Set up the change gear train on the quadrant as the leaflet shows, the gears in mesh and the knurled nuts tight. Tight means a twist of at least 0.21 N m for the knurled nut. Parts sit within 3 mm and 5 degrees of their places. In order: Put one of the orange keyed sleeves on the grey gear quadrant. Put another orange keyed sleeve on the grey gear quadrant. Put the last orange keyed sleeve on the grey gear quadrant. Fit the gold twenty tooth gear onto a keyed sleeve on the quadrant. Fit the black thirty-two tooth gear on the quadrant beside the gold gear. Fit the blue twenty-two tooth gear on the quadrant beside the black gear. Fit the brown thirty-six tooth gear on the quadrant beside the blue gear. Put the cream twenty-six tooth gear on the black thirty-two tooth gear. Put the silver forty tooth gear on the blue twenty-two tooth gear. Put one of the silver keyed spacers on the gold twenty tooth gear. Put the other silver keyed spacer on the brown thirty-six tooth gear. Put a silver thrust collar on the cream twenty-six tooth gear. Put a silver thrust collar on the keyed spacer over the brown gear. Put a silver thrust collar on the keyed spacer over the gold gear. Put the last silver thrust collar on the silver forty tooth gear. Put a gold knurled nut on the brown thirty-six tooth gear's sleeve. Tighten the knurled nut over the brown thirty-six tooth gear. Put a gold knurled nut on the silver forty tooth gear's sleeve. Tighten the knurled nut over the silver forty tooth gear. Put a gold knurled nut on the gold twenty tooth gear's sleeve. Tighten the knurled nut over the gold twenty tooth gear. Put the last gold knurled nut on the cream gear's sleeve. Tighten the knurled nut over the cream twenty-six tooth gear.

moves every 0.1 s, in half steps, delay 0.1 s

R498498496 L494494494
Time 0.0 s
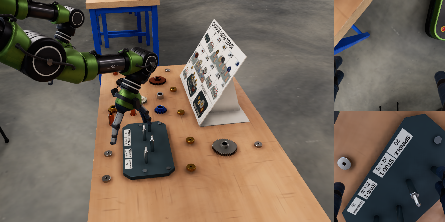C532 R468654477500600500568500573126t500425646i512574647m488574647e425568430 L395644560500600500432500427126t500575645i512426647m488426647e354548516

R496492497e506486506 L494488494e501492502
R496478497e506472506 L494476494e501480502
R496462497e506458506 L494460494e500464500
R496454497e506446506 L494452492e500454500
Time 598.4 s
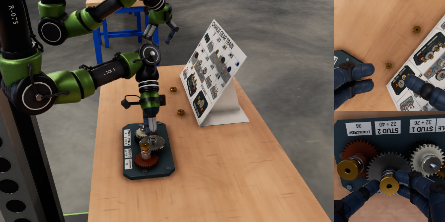C532 R486649465500600499483501598022t500478644i512516646m488518646e418588427 L494607544500600500579500561038t500528630i512473630m488473631e402587540

R500500500t500496500i500503500m500503500
Rt500499500
Rt500501500i500502500
R497500499502490499500i500501500
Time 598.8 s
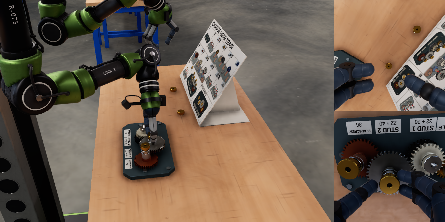C532 R487649465500600499483501598028t500475644i512520646m488521646e418588427 L494607544499600500579500561038t500528630i512473630m488473631e402587540

R496500500502458499500i500503500m500503500
R496498500500420500500t500499501i500504500
R496498500500394500500m500503500
R497498499500380500500t500498501
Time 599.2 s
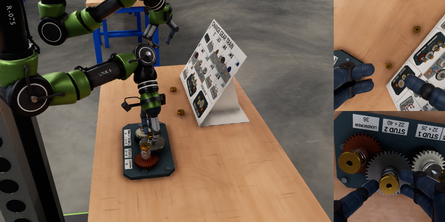C532 R486650465500600500459500591030t500476645i512523646m488523646e415587424 L494607544499600500579500561038t500528630i512473630m488473631e401587540

R496498497500376500500
R498498496501374497500
R499498498501374497500
R497498499501374497500
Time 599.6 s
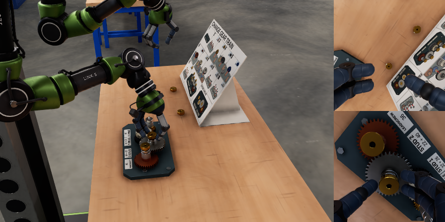C532 R486650465499600499411499545032t500475646i512524646m488524646e407586417 L494607544499600500579500561038t500528630i512473630m488473631e402587540

R497498499501378497500
R499498498503384496500
R502498499503416496500
R503498501503450496500
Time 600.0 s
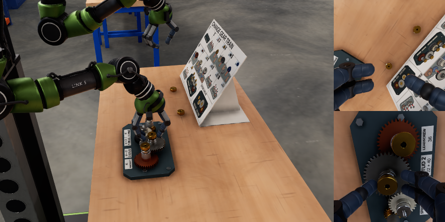C532 R485650465499600499402499481033t500475646i512524646m488524646e399584414 L494607544499600500579500561038t500528630i512473630m488473631e402587540

hold
hold
hold
hold
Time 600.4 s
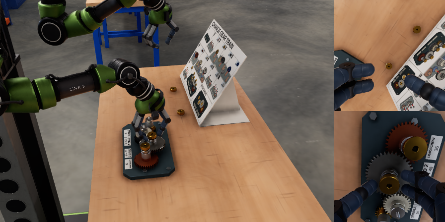C532 R486649465500600500406500467032t500475646i512524646m488524646e396583414 L494607544499600500579500561038t500528630i512473630m488473631e402587540

Rt500504500i500497500m500497500
Rt500505500i500495500m500495500
Rt500505500
Rt500505500i500495500m500495500
Rt500500499i500495500m500495500
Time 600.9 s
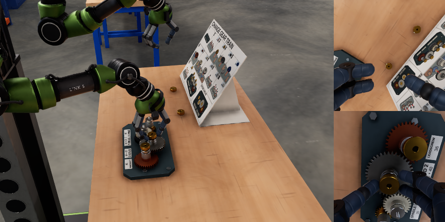C532 R486650465500600500406500467025t500478646i512520646m488520646e396583414 L494607544499600500579500561038t500528630i512473630m488473631e402587540

R497498499i500495500m500495500
R497498499500504500500t500499500i500501500m500495500
R497498499500530500500t500506499i500498499m500498499
R499498498500560500500t500512497i500495498m500496498
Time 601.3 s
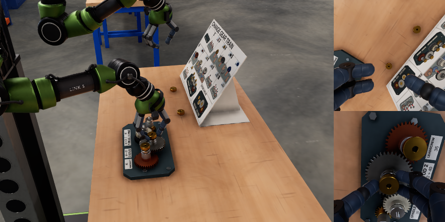C532 R486649465500600500406500467022t500477645i512517647m488516647e396583414 L494607544499600500579500561038t500528630i512473630m488473631e402587540

R500500500500586500500t500512496i500493498m500496498
R498500501499598498500t500512496m500495498
R497500499499604498500t500512496i500494498m500494498
R496500500499606498500t500513495i500493497m500492497
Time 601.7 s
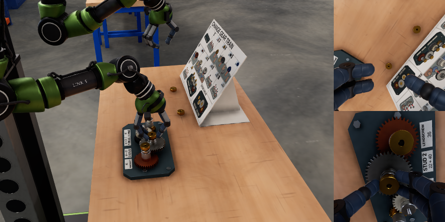C532 R486650465499600500400499504020t500480645i512516646m488516646e400584414 L494607544499600500579500561038t500528630i512473630m488473631e402587540

R497500499499608498500t500514495i500492497
R497500499499608498500
R497500499497608499500
R498500501497606499500
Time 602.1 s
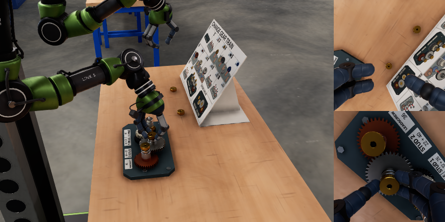C532 R486650465500600501419500558019t500480645i512516646m488516646e407586417 L494607544499600500579500561038t500528630i512473630m488473631e401587540

R498500501498606501500
R498500501498602501500
R498500501498576501500
R498500501498544501500
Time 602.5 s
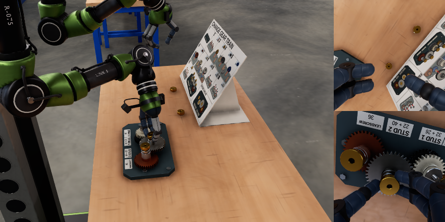C532 R486650465501600500464500593019t500480645i512516646m488516646e415587424 L494607544499600500579500561038t500528630i512473630m488473631e401587540

hold
hold
hold
hold
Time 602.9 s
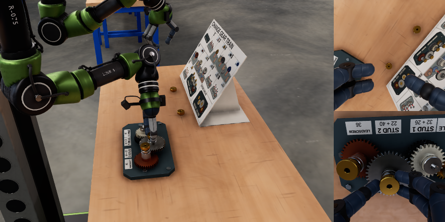C532 R486650465500600499482501598019t500480645i512516646m488516646e417588426 L494607544499600500579500561038t500528630i512473630m488473631e401587540

Rt500510497i500494498m500494498
Rt500504499i500498499m500498499
Rt500499500i500501500m500501500
Rt500498500i500502500m500502500
Rt500497500i500503500m500503500
Rt500497500i500504500m500504500
Rt500497500
R497498499i500504500m500504500
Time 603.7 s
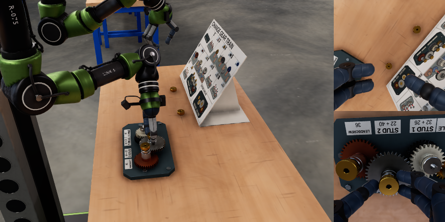C532 R486650465500600499482501598026t500476645i512519646m488519646e418588426 L494607544499600500579500561038t500528630i512473630m488473631e401587540

R497498499500496500500t500499500m500504500
R497498499500466500500i500503500
R497498499500428500500i500502501
R497498499502398499500
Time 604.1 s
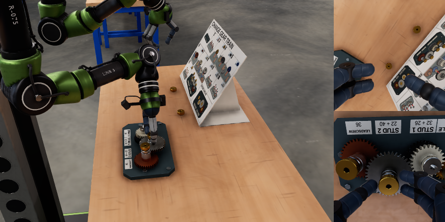C532 R486650465500600499478501598032t500474645i512523646m488524646e417588426 L494607544499600500579500561038t500528630i512473630m488473631e401587540

R496498497502382499500
R496496497502376499500
R496496497499374498500
R497498499501374497500
